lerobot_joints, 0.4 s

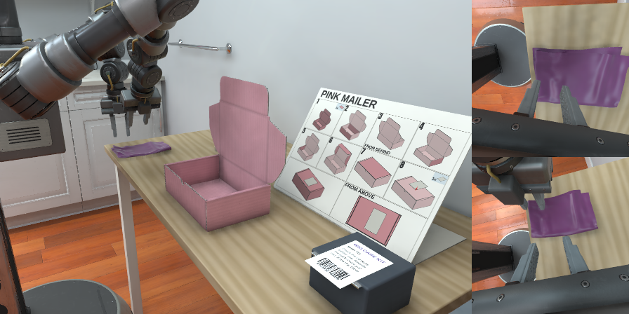R joints 128 25 -124 138 -21 1 -71, 363 -36 135, -1 57 -82, 100 1 0, 40. L joints 117 8 -105 138 -63 10 115, 332 81 71, 0 0 -100, 97 -24 0, 32. Torso joints 605. Base. Camera 69 -1195 425, 46 82 -34, 87 -49 0
{"right_j1.pos": 127.9, "right_j2.pos": 25.5, "right_j3.pos": -124.0, "right_j4.pos": 137.8, "right_j5.pos": -21.4, "right_j6.pos": 1.4, "right_j7.pos": -70.9, "right_grip.pos": 36, "left_j1.pos": 117.2, "left_j2.pos": 7.7, "left_j3.pos": -105.4, "left_j4.pos": 137.6, "left_j5.pos": -62.6, "left_j6.pos": 9.9, "left_j7.pos": 114.5, "left_grip.pos": 30, "t1.pos": 604.6, "forward.pos": 0.0, "left.pos": 0.0, "turn_left.pos": 0.0}

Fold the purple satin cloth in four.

{"right_j1.pos": 127.8, "right_j2.pos": 25.5, "right_j3.pos": -124.0, "right_j4.pos": 137.9, "right_j5.pos": -21.3, "right_j6.pos": 1.3, "right_j7.pos": -70.9, "right_grip.pos": 36, "left_j1.pos": 115.8, "left_j2.pos": 6.8, "left_j3.pos": -105.7, "left_j4.pos": 137.9, "left_j5.pos": -62.9, "left_j6.pos": 8.2, "left_j7.pos": 96.6, "left_grip.pos": 30, "t1.pos": 604.9, "forward.pos": 0.0, "left.pos": 0.0, "turn_left.pos": 0.0}
